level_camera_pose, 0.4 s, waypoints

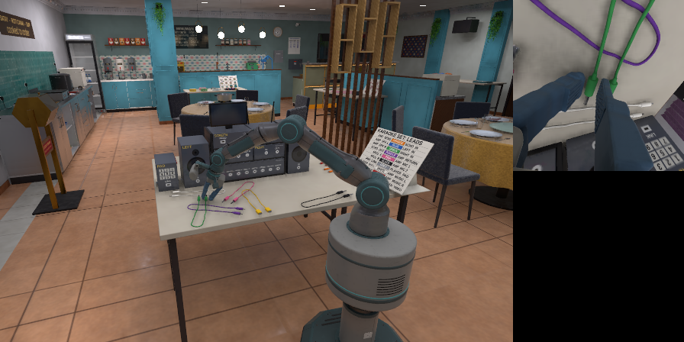R -266 684 1427, -38 90 18, -92 -37 -10, 21. Base. Camera 1511, 0 36 93, 100 1 0
R433671607462590518408463490021 B500500500

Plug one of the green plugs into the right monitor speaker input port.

R433673606462591518408463490021
